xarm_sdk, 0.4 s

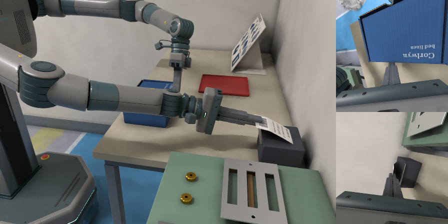R 1028 -198 896, 98 10 -17, -17 -2 -98, 0. L 756 -20 846, -1 -42 -91, 0 91 -42, 0. Base. Camera 923 -908 1313, -19 85 -50, 98 21 -1
right.set_servo_cartesian([1028.3, -198.1, 895.7, -100.0, -0.1, -84.4])
right.set_gripper_position(2)
left.set_servo_cartesian([756.0, -19.9, 845.6, -155.4, -0.2, 179.6])
left.set_gripper_position(0)
base.move(0.0, 0.0, 0.0)

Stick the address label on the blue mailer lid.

right.set_servo_cartesian([1029.4, -197.6, 899.0, -100.2, 0.1, -84.3])
right.set_gripper_position(3)
left.set_servo_cartesian([755.9, -20.0, 845.5, -155.4, -0.2, 179.6])
left.set_gripper_position(11)
base.move(0.1, 0.0, 0.0)
